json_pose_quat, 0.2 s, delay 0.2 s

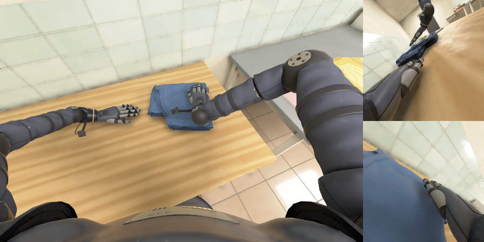R 599 -71 823, 35 -3 -93, 93 -8 36, 29, tips 56 104 74, 26 143 97, 5 153 102, -18 145 98, -40 124 85. L 525 294 758, 9 -40 -91, -31 86 -41, 30, tips 55 -104 75, 27 -143 97, 4 -154 102, -18 -145 97, -40 -122 85. Base. Head 0 57. Camera 120 0 1418, 54 0 -84, 0 -100 0
{"right": {"position": [0.599, -0.071, 0.823], "rotation": [0.132, 0.725, 0.664, 0.123], "gripper": 0.029, "thumb": [0.056, 0.104, 0.074], "index": [0.026, 0.143, 0.097], "middle": [0.005, 0.153, 0.102], "ring": [-0.018, 0.145, 0.098], "little": [-0.040, 0.124, 0.085]}, "left": {"position": [0.525, 0.294, 0.758], "rotation": [0.011, -0.163, 0.964, -0.208], "gripper": 0.030, "thumb": [0.055, -0.104, 0.075], "index": [0.027, -0.143, 0.097], "middle": [0.004, -0.154, 0.102], "ring": [-0.018, -0.145, 0.097], "little": [-0.040, -0.122, 0.085]}, "base": [0.000, 0.000, 0.000], "head": [-0.001, 1.001]}

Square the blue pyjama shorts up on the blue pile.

{"right": {"position": [0.599, -0.064, 0.802], "rotation": [0.137, 0.725, 0.663, 0.127], "index": [0.026, 0.143, 0.098], "little": [-0.041, 0.125, 0.084]}, "left": {"gripper": 0.029, "index": [0.026, -0.143, 0.098], "middle": [0.004, -0.153, 0.102]}}
